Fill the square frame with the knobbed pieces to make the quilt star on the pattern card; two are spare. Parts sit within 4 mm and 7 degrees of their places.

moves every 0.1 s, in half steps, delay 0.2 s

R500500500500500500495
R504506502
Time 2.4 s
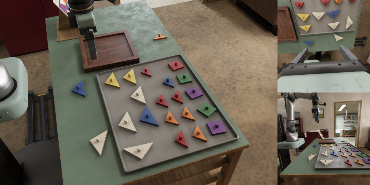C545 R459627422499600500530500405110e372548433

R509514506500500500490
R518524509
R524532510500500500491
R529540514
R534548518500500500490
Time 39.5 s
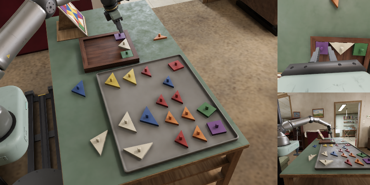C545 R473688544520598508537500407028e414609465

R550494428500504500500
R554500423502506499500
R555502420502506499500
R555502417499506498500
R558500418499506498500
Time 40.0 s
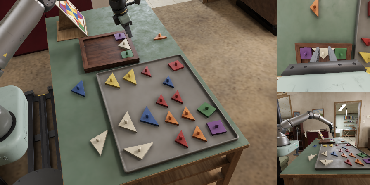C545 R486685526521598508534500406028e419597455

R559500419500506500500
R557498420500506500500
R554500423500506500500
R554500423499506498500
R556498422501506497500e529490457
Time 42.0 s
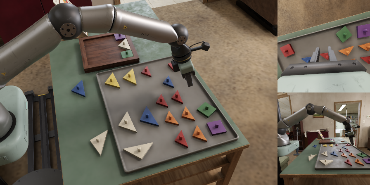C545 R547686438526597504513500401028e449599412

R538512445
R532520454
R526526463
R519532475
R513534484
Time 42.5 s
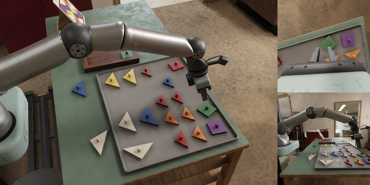C545 R558689422526597503510500401028e456609404

R507532493
R502528496
R500522500
R500518500
hold
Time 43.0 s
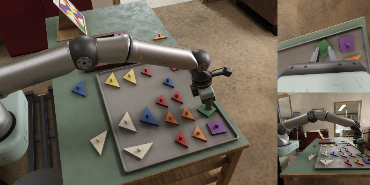C545 R561697418526597503510500401028e459617402

R502502499
R500500500502502499472
hold
R500500500500500500500
hold
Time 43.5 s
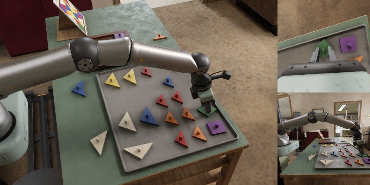C545 R561700418526596503510500400017e459618402

R500500500
hold
hold
R500488500
R499476498
R497462499
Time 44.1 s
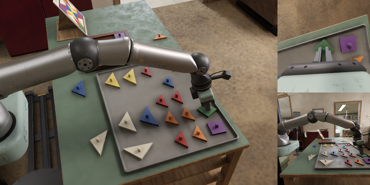C545 R561700418526596503510500400011e459618402

R496456505
R483454518
R465460531500498500500
R451470545500494500500
R442480554498492501500
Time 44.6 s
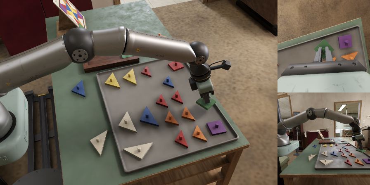C545 R558689420526596503510500400011e457611403

R433490562498488501500
R426494569500484500500
R424498570500482500500
R425498567501480502500
R425498565501480502500
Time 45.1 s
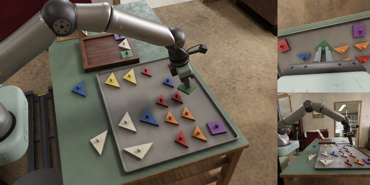C545 R540685437526596505521500402011e447592409

R425498565500480500500
R425498567498478501500
R425498567498478501500
R425498567501480502500
R425498567501480502500
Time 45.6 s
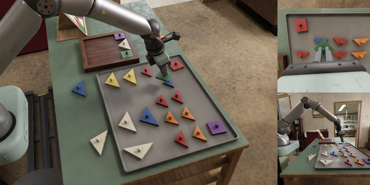C545 R520685455524596510540500408011e436581415

R427498566500480500500
R427498566500480500500
R427496566500480500500
R427496564500480500500
R425496565500478500500
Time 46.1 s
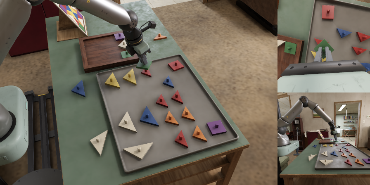C545 R499684474522596515557500418011e428575421

R425498567501478502500
R427500571501480502500
R426500569500480500500
R426498569500480500500
R428498568500480500500
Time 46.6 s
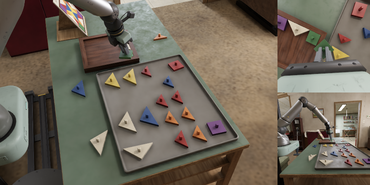C545 R479683493518596519572500431011e420572427

R428500568500480500500
R425500567500480500500
R425498565500478500500
R428498561500480500500
R432500560500482500500
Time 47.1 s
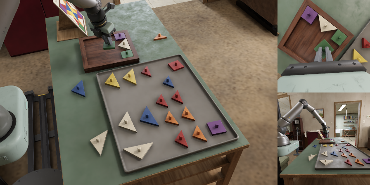C545 R458683511514596522584500446011e413572435

R435500558500484500500
R442502554500488500500
R446504549501492502500
R451508545501494502500
R457512541
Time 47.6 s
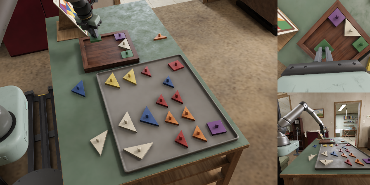C545 R441683527511596524591500459011e408574443

R466518535
R473522525
R485526513
R493528504
R500524500
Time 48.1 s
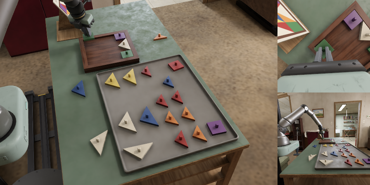C545 R431688537510596524592501461011e404579451

R502518499
hold
hold
R500500500
hold
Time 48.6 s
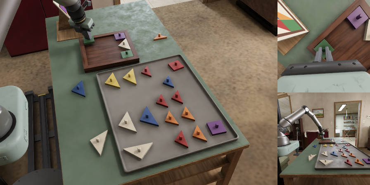C545 R431693537510596524592501461011e404581453

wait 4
R500502500
R500504500500498500500
R500506500
R502506499
R501508497
R499508498
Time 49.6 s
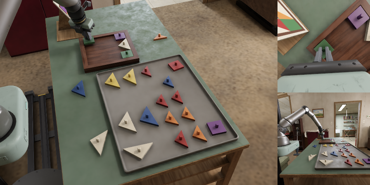C545 R431694537510596525592501462011e404582453

R498506501
R499506503
R498506501
R498504501
R498504501
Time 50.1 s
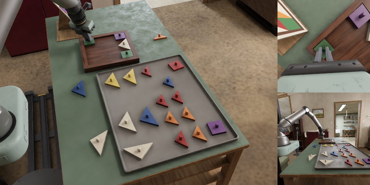C545 R431696537510596524592501462011e404583454

R498504501
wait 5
R500502500
hold
hold
R500502500499500498517
hold
hold
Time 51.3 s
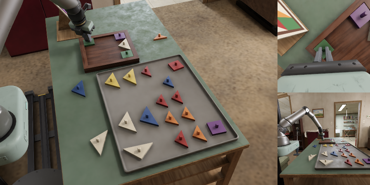C545 R430696537510596525592501462011e404583454

R500500500
hold
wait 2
R500488500
R502476499
R505466497
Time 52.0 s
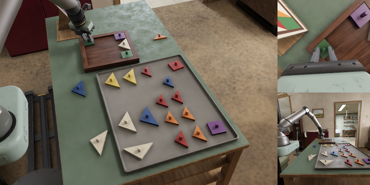C545 R430697537510597524592500462028e404583455

R510462491
R525462476500502500500
R538470460
R549480448501504502500
R557488438500508500500
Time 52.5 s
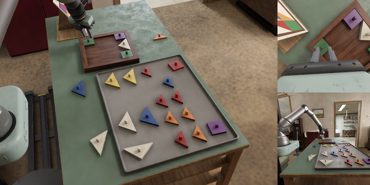C545 R433688534511596524592500461028e404578450

R563496433500512500500
R568502433500514500500
R572504432500516500500
R570502431502518499500
R568500430502520499500
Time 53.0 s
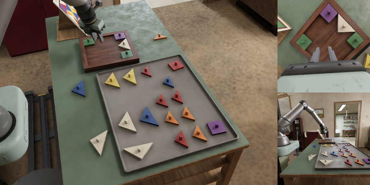C545 R449685517512596524588500453028e410573439

R570498429500520500500
R570500431500518500500
R570500431500518500500
R567498428500520500500
R565498428502520499500
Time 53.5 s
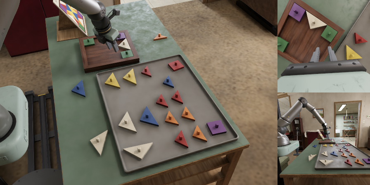C545 R468685498517596522579500438028e416570430

R566502429501520497500
R567504428499520498500
R567504428500518500500
R570500424500518500500
R571500426500518500500
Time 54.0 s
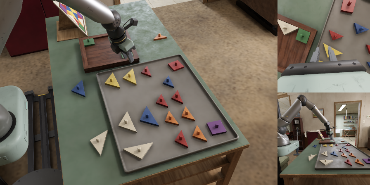C545 R487685478522596519566500425028e422570422

R567502428502520499500
R569504427501520497500
R570502429499518498500
R572500432500518500500
R572500432502520499500e533522470
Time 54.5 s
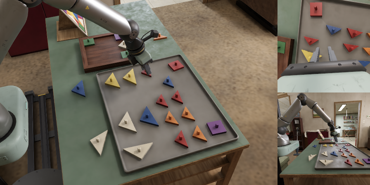C545 R506686458525596515551500414028e429573414

R571500430501520497500e533524470
R570502429499518498500e531526474
R569500427500518500500
R569498427502520499500
R567500428501520497500
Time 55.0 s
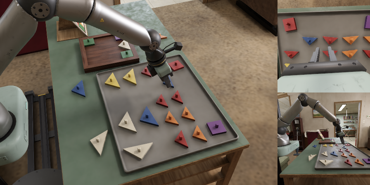C545 R525686438528595510535500406028e438579406

R566504429499518498500
R567502431499518498500
R566500434501518497500
R563502436501516497500
R559504441500512500500
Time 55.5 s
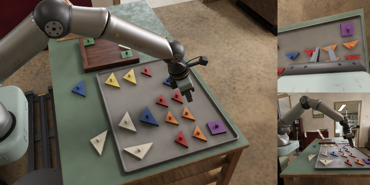C545 R544686418530595505517500401028e446589400

R555506446500510500500
R550508449499508498500
R544516454
R536524464500502500500
R524532474
